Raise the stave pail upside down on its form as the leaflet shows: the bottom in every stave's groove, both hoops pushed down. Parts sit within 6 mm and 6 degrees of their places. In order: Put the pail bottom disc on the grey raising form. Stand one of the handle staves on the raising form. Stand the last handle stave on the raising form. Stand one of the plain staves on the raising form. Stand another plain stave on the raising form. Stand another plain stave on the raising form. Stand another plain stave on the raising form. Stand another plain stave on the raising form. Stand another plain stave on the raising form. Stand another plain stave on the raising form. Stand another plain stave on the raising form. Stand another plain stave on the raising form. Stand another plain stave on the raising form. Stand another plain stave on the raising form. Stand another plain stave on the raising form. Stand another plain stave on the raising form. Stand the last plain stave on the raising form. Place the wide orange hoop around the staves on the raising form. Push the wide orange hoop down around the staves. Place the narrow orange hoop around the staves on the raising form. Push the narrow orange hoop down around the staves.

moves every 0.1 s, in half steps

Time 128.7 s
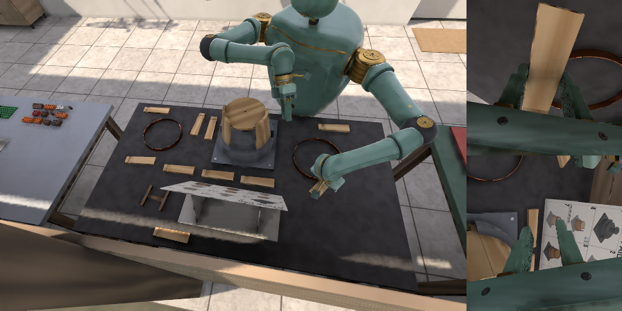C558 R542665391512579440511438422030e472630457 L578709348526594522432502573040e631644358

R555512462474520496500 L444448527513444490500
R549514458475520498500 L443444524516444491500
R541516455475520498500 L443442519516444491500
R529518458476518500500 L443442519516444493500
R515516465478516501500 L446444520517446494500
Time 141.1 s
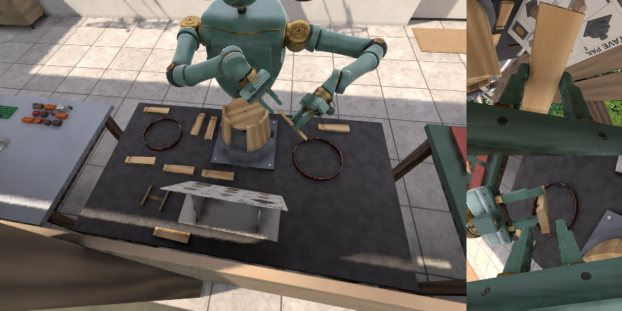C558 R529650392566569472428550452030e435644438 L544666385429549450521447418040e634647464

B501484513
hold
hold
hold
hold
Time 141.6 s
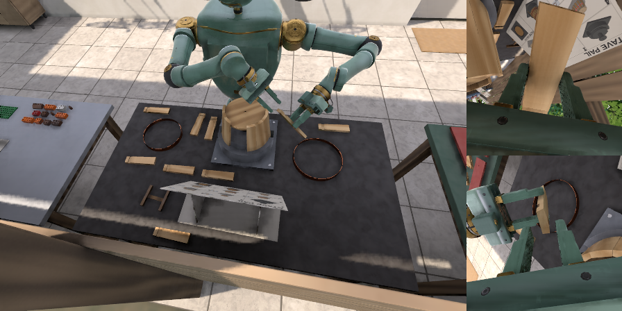C558 R528650393567569473429549450030e433644437 L544667387430549448523447418040e631647468

hold
hold
hold
R507506497
R516514493498498501500
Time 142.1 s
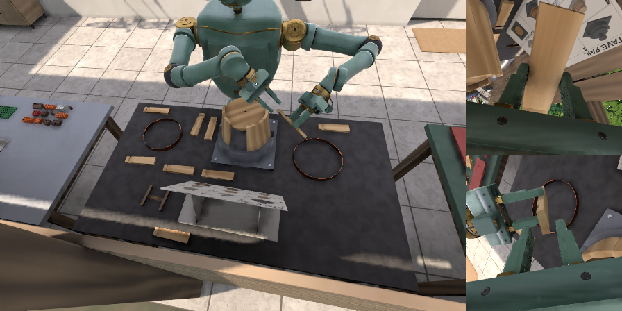C558 R529651393567569473429549450030e434644437 L544667387430549448523447418040e631647468

R520516491
R516514493
R512510497
R506506499
hold
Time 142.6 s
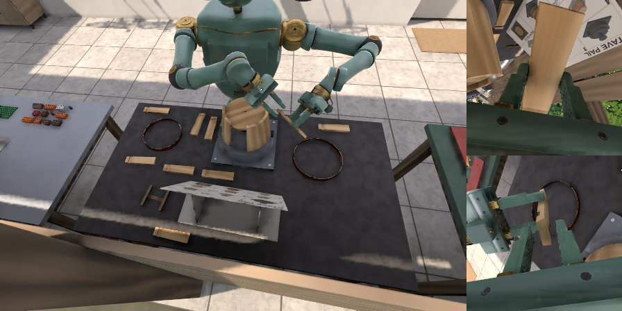C558 R533654391567570473429549449030e438646437 L544667387430549448523447418040e631647468

R500500500
R500500500500498500470
hold
hold
hold
hold
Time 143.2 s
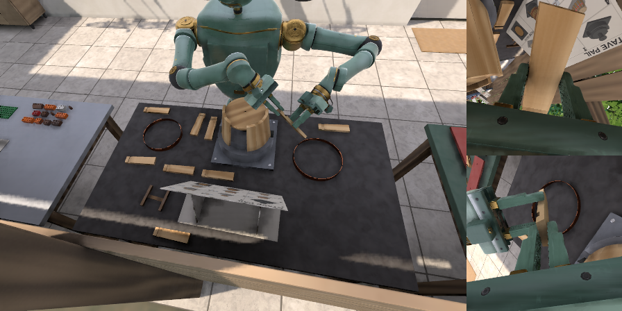C558 R533655391567570474429549449011e438646437 L544667387430549448523447418040e631647468

hold
L500498500500500500516
hold
hold
L499500503
L505496506
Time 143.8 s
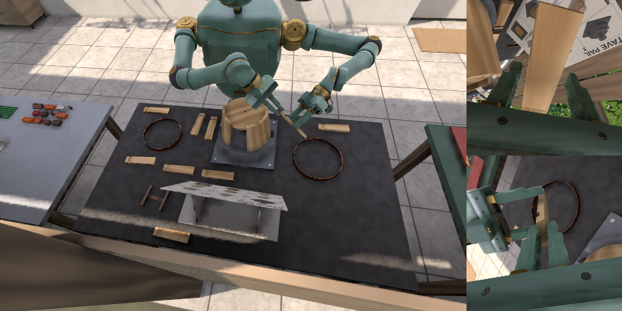C558 R533655391567570474429549449011e438646437 L544667387430549448523447418056e631647468

L518486516
R495500502 L531486525504502494500
R484502503498502501500 L542496534510502484500
R465504496499498507500 L554512541518504477500
R444502488504490518500 L569530550520504471500
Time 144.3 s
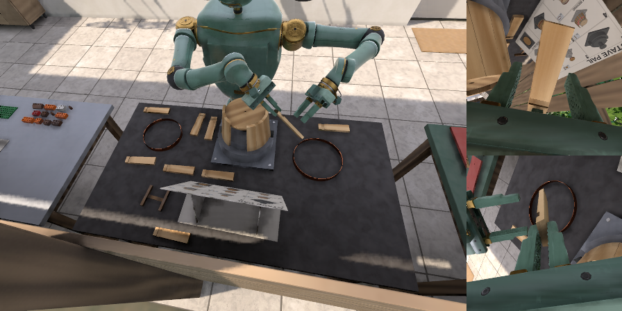C558 R529655391565571474428547448011e435646437 L553666394435560453517451414056e634641476

R431498483507484525500 L580544556520504471500
R428494482506484528500 L581552558519504474500
R425494479504484529500 L579556554517502475500
R425498479504484529500 L576560551517502475500
R424502482503482531500 L576562551516504477500
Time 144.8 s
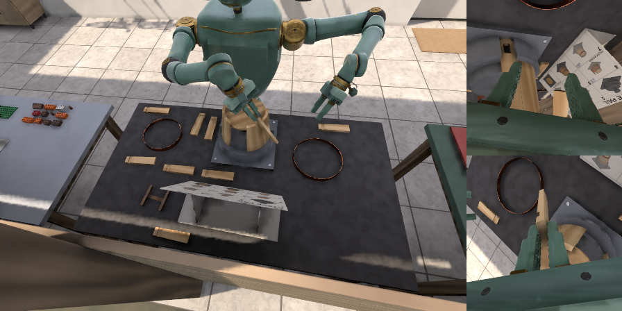C558 R509655386549586487427532439011e433637438 L575680408451580466504463407056e635631491

R422510487502482534500 L576564551514502478500e495476537
R426520496500482535500 L575564549514502478500
R432532505500480535500 L572566548516502477500
R442544513499480536500 L572568547516502477500
R453552523497480537500 L573570544513502476500
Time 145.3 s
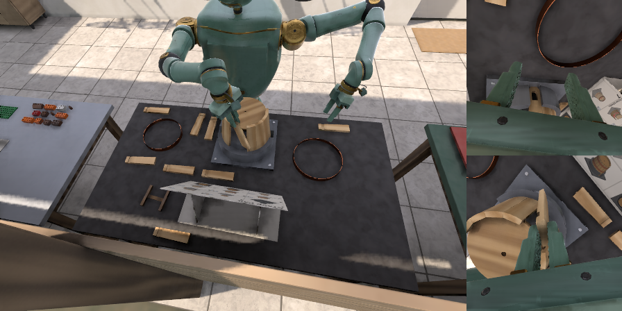C558 R491662385522597493433510426011e432633438 L595698421467592479495476403056e633624498

R468554530498482534500 L570572543515502476500
R479552531499484531500 L567574542516502473500
R490544526496486526500 L563578537517504470500
R499532522498488519500 L555576534517504470500
R501522517499492512500 L542564525516502473500
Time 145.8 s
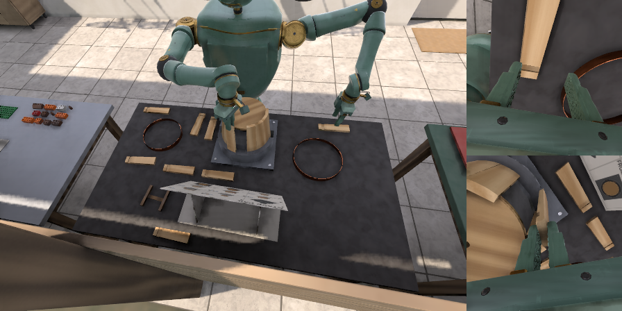C558 R486674392497600492444491417011e430636438 L612718432490599494488493401056e633623493

R503512512 L524546513511502480500
R501506508 L509526505505500487500
L501510502
hold
hold
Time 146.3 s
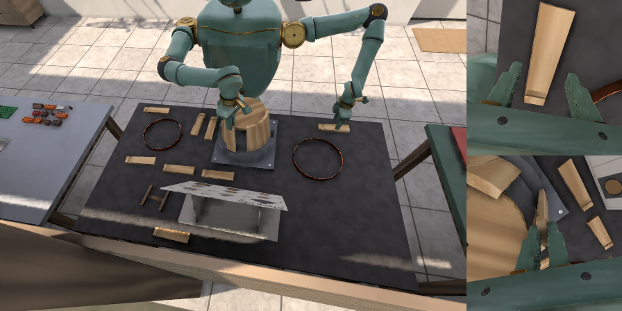C558 R486676394495599491446490417011e430636438 L616725434501600499488500401056e634626489

hold
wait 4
R507504506501498502500 L500512500
R514508511503496501500 L498524501
R513508514 L501530502503502501500
R506506513502500499500 L501530502
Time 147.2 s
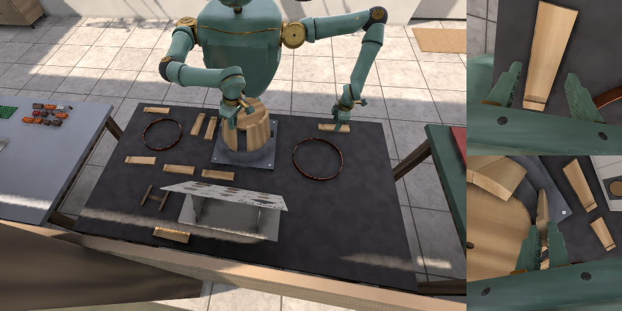C558 R489678396495600492447491416011e431637438 L616730434500600500487500401056e634629487

R503506512500502500500 L498528501500500500500
R502504510498502501500 L498522501
R503502507497500503500 L501514502
R502500505 L501508502
R502500504498500501500
